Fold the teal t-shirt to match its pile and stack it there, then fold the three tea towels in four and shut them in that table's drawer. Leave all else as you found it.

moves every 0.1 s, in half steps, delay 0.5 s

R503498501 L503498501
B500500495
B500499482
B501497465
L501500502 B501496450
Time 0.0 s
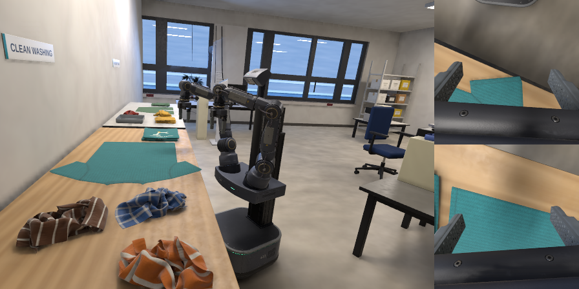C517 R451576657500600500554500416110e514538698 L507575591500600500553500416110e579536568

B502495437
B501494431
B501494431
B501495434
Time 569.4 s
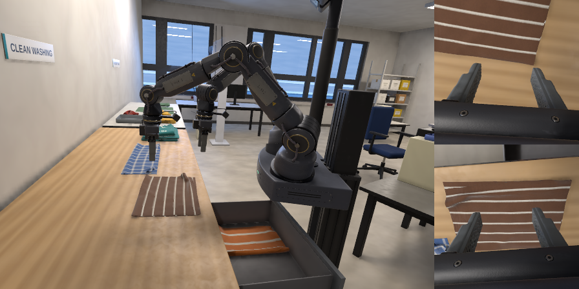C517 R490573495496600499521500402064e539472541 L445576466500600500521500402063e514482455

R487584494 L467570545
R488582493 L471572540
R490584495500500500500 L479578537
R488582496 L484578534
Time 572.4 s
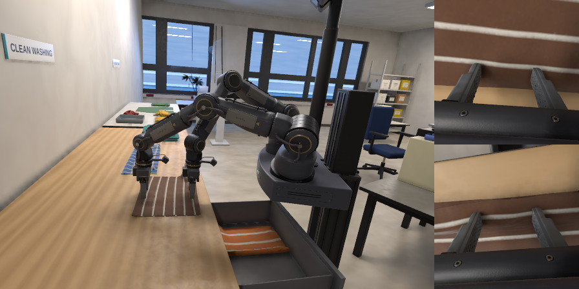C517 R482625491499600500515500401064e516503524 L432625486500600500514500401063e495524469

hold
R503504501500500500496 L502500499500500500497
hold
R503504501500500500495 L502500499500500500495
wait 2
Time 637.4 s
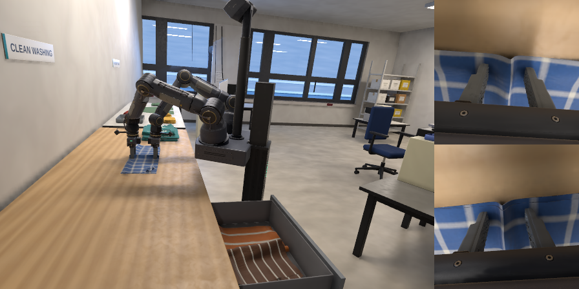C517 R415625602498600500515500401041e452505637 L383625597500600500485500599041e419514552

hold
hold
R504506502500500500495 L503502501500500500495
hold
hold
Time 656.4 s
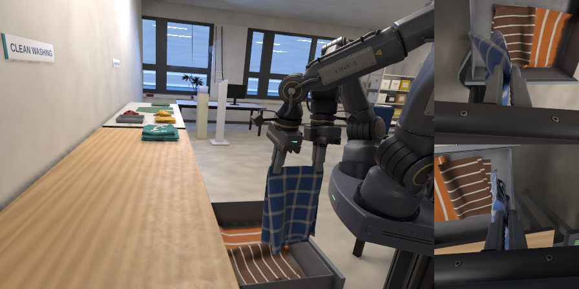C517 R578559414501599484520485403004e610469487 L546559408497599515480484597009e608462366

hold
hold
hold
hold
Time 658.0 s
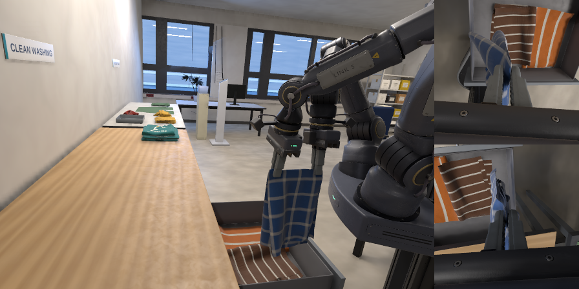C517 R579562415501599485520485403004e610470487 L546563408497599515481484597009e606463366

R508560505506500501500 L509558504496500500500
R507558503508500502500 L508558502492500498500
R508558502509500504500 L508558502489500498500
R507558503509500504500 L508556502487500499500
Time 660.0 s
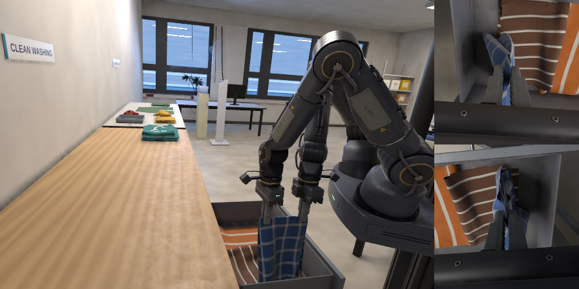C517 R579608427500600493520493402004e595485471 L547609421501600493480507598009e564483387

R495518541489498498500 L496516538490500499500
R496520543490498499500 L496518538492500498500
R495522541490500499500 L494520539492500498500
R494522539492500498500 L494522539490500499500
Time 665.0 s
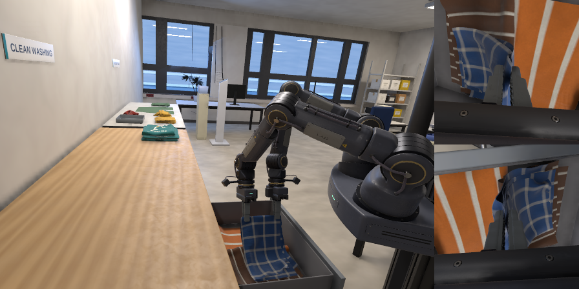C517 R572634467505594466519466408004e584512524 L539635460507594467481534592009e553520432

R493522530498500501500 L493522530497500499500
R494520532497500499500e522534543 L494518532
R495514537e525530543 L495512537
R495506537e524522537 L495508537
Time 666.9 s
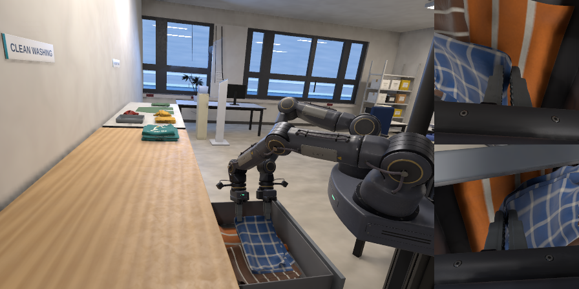C517 R568647486506593463519462409004e592529544 L535648480507593463482537591009e560544447

R500498504
R499498503 L501496502
R498498501 L501498502
R500498500
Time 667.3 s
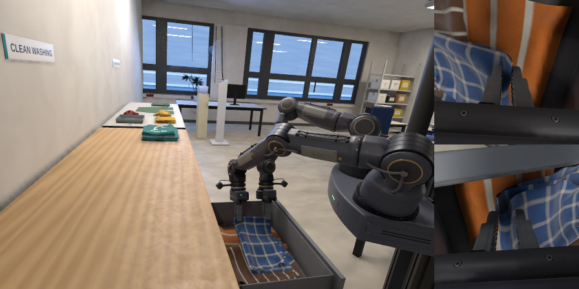C517 R568648487506593462519462409028e593530545 L535648481507593463482538591026e561546448

R501496502 L501496502
R499488510 L501486509
R498476520 L499476517
R497462528 L497462525
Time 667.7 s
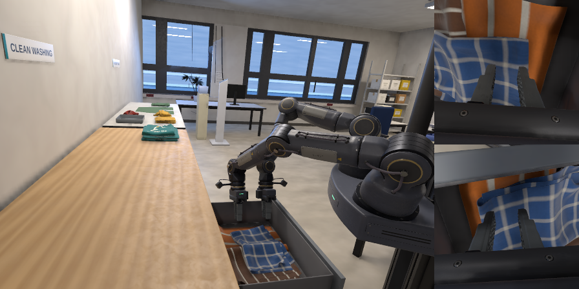C517 R567648488506592462519462409028e593530546 L535648482507593463482538591028e561546448

R495452534 L493452530
R497444533 L493446530
R499442529501500502500 L495444525500500500505
R500442514507502503500 L497442514506500501500
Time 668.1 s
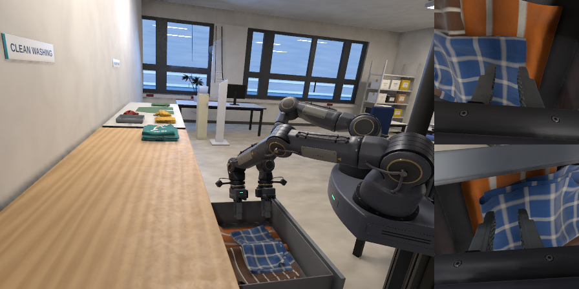C517 R567646490506593463519462409028e594529547 L535646483507593463482537591028e562546449

R503446501511506502500 L501444502511500502510
R506444494515508502500 L499442491517500504500
R513444494518510503500e501426461 L499444484518500503505
R518444491518510503500e504422455 L499444477519500504500
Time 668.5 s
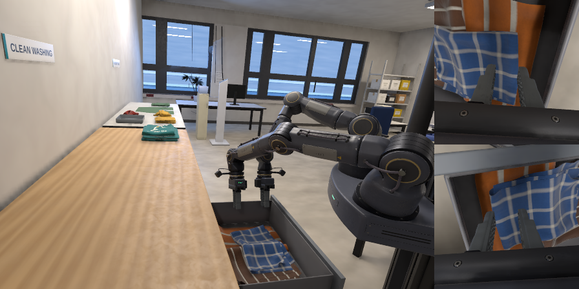C517 R566636497506593463519462409028e600523551 L533637490507593463482538591028e564545452

R522446486518510503504e504424447 L498446468518500503505
R524448478518510503500e504424436 L496444457518500503500
R525450472517508504500e504428431 L497446450518500503500
R522462472514506503500e503446441 L499460453514500503500
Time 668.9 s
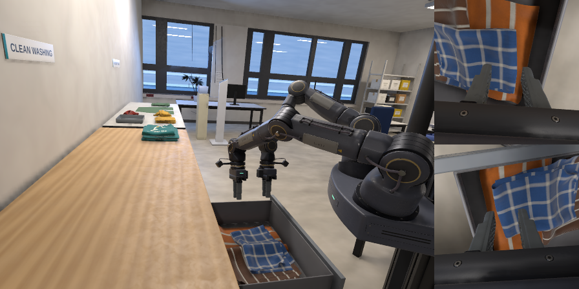C517 R567623498501596472514472405028e603505546 L532624490505596473481528594043e560527446

R518474479508504502497e502466458 L502474466508500502500
R510488489504502500500e502486480 L503488482
L501494494502500499505
hold
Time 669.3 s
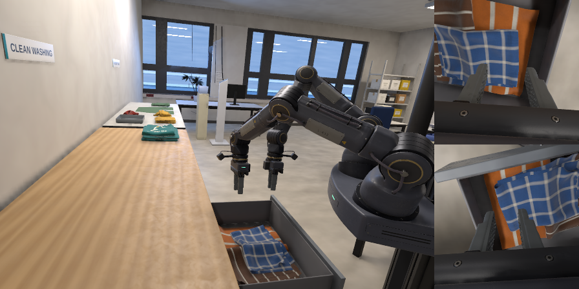C517 R571614495498599483509483402030e604493537 L532614484503599484481516597048e557514436

hold
L502498499500500500497
hold
hold
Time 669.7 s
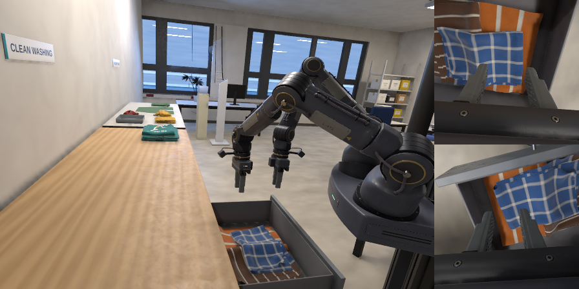C517 R574609491497599489506489401032e605484527 L532610478502599490481511598048e556504426

R511502495501498502500 L502494480
R522504493501494502493 L505490459
R532506491503488501500 L506484435501498502500
R537510491504486502489 L508484424503498501500
R540516489504486502500 L508484416503500501500
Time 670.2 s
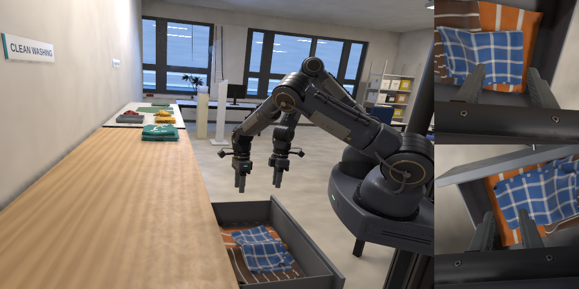C517 R574609491497599489506489401029e605484527 L532610478502599490481510598052e556505426

R537518488506486501489 L511484413
R534518490506484501500 L513484416503500501500
R531520490505484504496 L514486418
R532522487504486502500 L515486419503500501500
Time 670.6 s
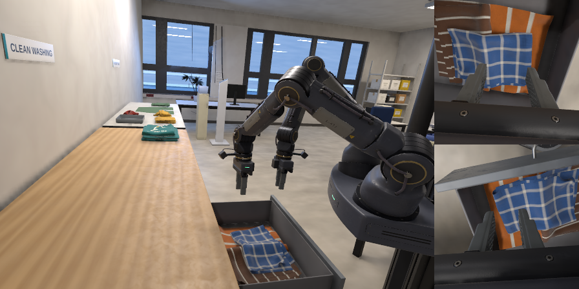C517 R579611490497599490513490401024e604483523 L533607467502600491480509597050e556498417

R531524482506486501500 L514486418503500501500
R531524482504486500500 L514486418503500501500
R528524484506484501500 L516488417504500500500
R524528489506486501500 L517488418504500500500
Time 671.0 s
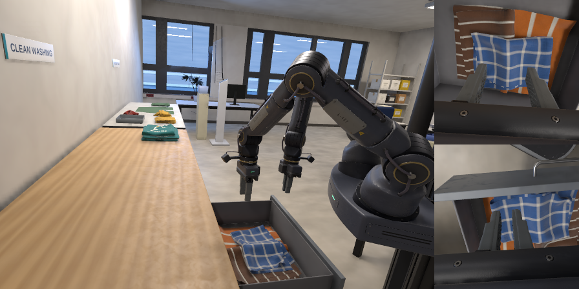C517 R585614488496600492523493403009e601482515 L535605451501600493480507598050e557492407

R519534488505486504491 L516490421503500501500
R514540489504486502500 L515488424503500501500
R509544492504488502500e490570414 L516488425503500501500
R505560492503492501500 L519490429503500501500
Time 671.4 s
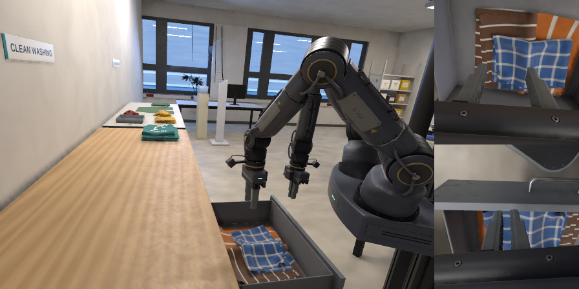C517 R591619485496600495533496406009e595482485 L537602434501600495480505598050e562485394

R503572493 L518494436503500501500
R501566494 L514496451
R502548496 L510496467
R503524498 L506496487500500500500
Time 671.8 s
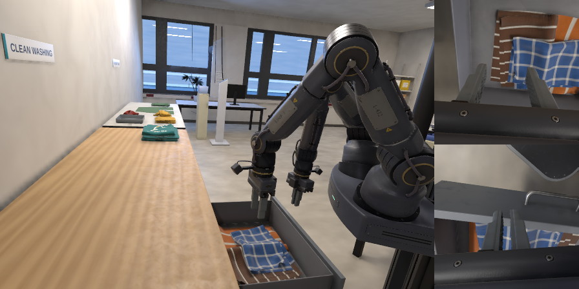C517 R595627483495600498542500409009e593493460 L540600418500600498480502598050e568480381

L505498497
hold
hold
hold
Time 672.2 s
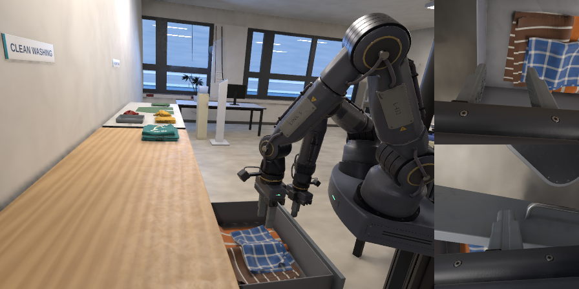C517 R595640481495600499544501410000e589510449 L543599406500600500480500598050e574477372

hold
hold
R502500503 L504498502
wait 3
R490498499499500503500
R476498496500500504500e503494501
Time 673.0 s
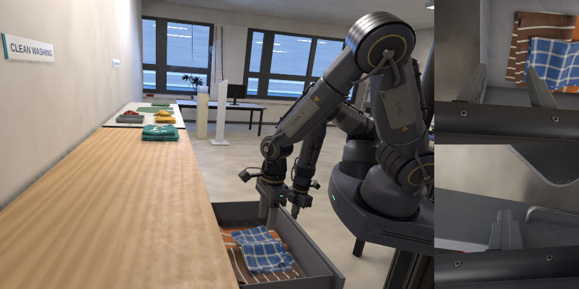C517 R595642481495600499544501410000e589514447 L544599405500600500480500598050e575476371

R462498493499500506500e500492504
R456498490498500508500e498492508
R448498488496502512500e496492509
R448498488496504512500e499496503
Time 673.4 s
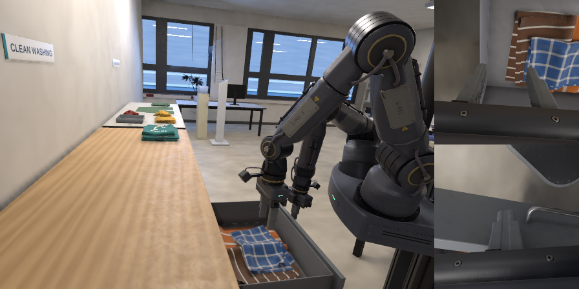C517 R595642481495600499544501410000e589514447 L544599405500600500480500598050e575476371

R446496489497506514500e502498499
R445496488495506515500e500500500
R448496488495506515500e501502497
R445496488495506515500e501504497
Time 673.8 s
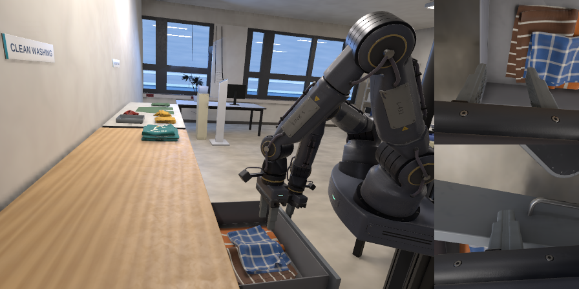C517 R587642480490600498544502410000e589513448 L544599405500600500480500598050e575476371

R446498489495504515500e500506496
R444498491495504515500e497508499
R445498492495504515500e496510500
R444498491495506515500e498512497
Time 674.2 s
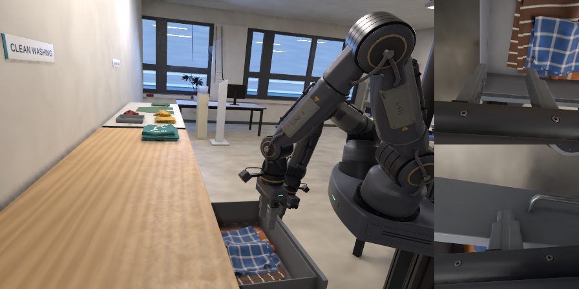C517 R576642477481598496540504408000e589513449 L544599405500600500480500598050e575476371

R445500492497506514500e498514494
R447500491497506514500e498516494
R450502492495506515500e497518495
R451502493494504513500e497520495
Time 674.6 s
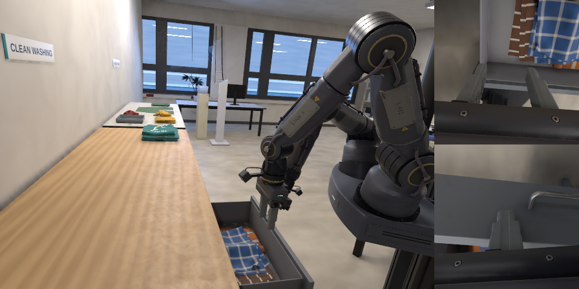C517 R565642475472596494536504407000e588514448 L544599405500600500480500598050e575476371

R448502493494504513500e497520495
R447502491495506515500e496520498
R447500491495506515500e496520498
R449500490493506514500
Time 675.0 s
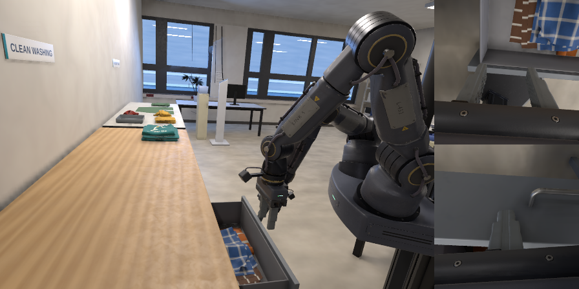C517 R553642473463592492532505405000e588516447 L544599405500600500480500598050e575476371

R449500490493504514500
R449498490494504513500
R447498491495506515500
R447498491494506516500
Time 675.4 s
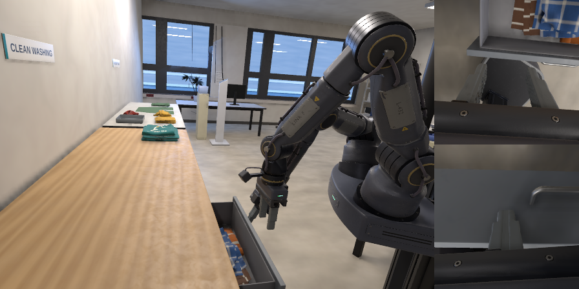C517 R542643471453588491528505404000e587520447 L544599405500600500480500598050e575477371

R447500491493504514500e496530498
R447500491494504513500e496528500
R447500491496504512500e495524503
R451500491496504512500e493526507
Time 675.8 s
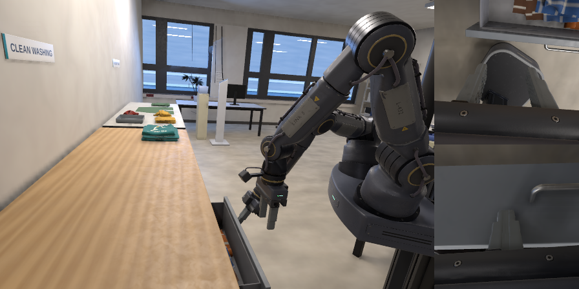C517 R531643469445583488524503403000e586524447 L544599405500600500480500598050e575476371

R451498491496502509500e492520510
R454498491e491516513
R463498495499500503500e493510512
R476498496499500503500e495508508
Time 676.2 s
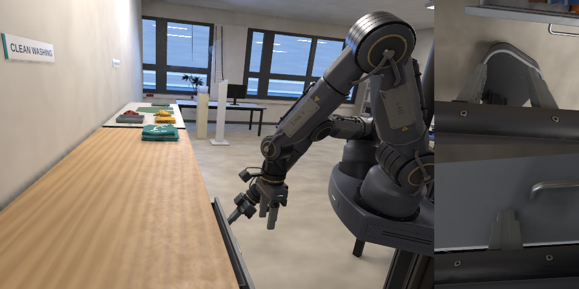C517 R520643466437576487521501402000e585530447 L544599405500600500480500598050e575476371

R490498499499500503500e496508505
R497498499
hold
hold
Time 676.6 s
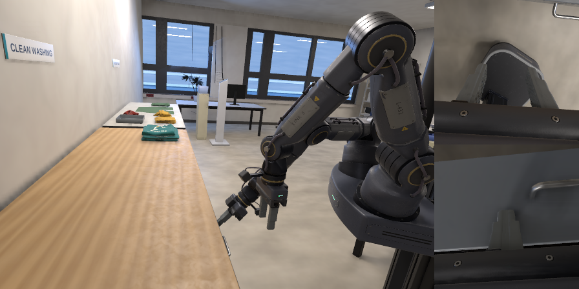C517 R510643464433573486520500402000e584534448 L544599405500600500480500598050e575476371

R500498500
R496498500
R492498498
R489498498
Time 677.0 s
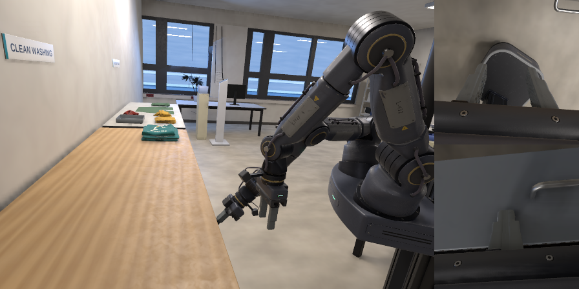C517 R508643464432572486520500402000e583535449 L544599405500600500480500598050e575476371

R489498498
R489498498
R489498498
R489498498
R489498498
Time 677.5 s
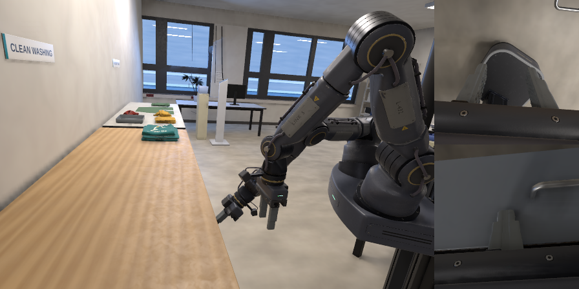C517 R507643464432572486520500402000e583535450 L544599405500600500480500598050e575476371

R487498499
hold
hold
R502496499
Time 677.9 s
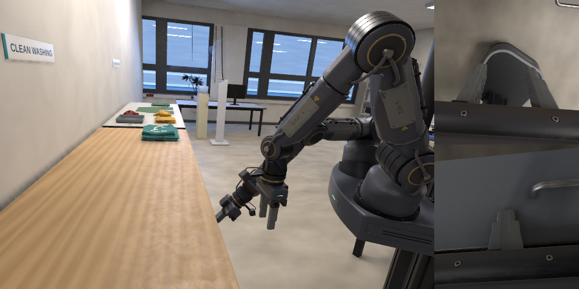C517 R505643463432572487519500402000e582535452 L544599405500600500480500598050e575476371

R518492503499500503514
R542486506500500500509
R562480512500500500522
R566472517499500498500e517470478
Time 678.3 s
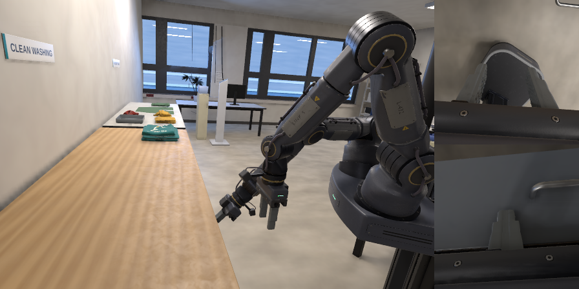C517 R505643463433573487520500402000e582535452 L544599405500600500480500598050e575476371

R565468520501500497534
R561466518501500494500
R560468516501500494519
R561468518501500494500
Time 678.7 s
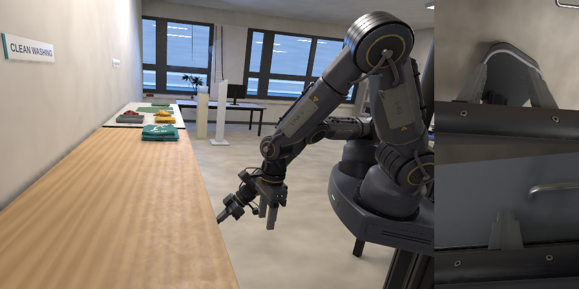C517 R510642464432572486520500402000e583533449 L544599405500600500480500598050e575476371

R565466520501500494511
R562466522e515464493
R560468523500500496510e514468496
R562466522501500494500
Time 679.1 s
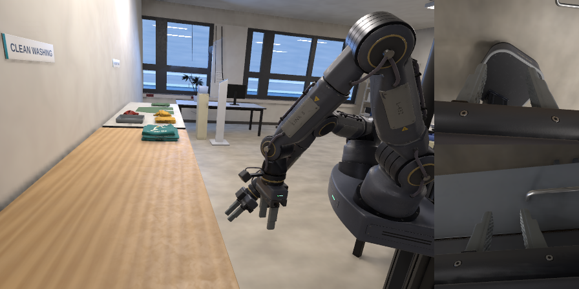C517 R524634468434574487520500402044e587523445 L544599405500600500480500598050e575476371

R558466520501500494504
R545472514
R530482509501500497500
R516490506
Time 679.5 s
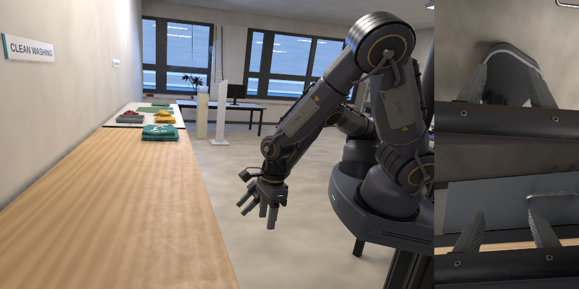C517 R537628472437577487520500402065e591515444 L544599405500600500480500598050e575476371

R507496503
hold
hold
hold
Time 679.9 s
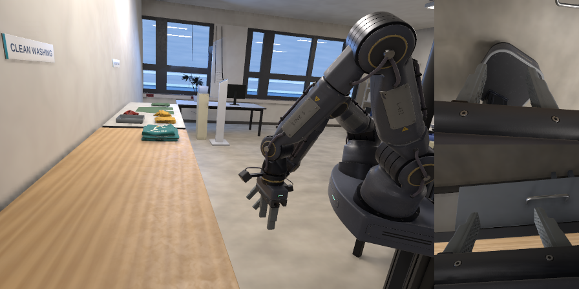C517 R546622475439578488520500402069e593510444 L544599405500600500480500598050e575477371

hold
hold
hold
hold
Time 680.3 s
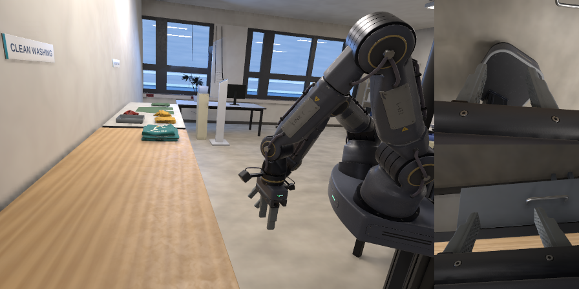C517 R547622476440579488520500402069e593508444 L544599405500600500480500598050e575477371

hold
hold
hold
hold
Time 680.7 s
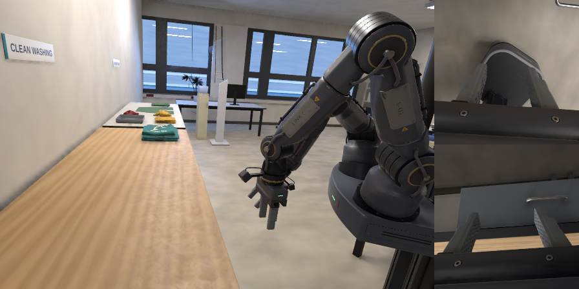C517 R547622476440579488520500402069e593508444 L544599405500600500480500598050e575477371

done
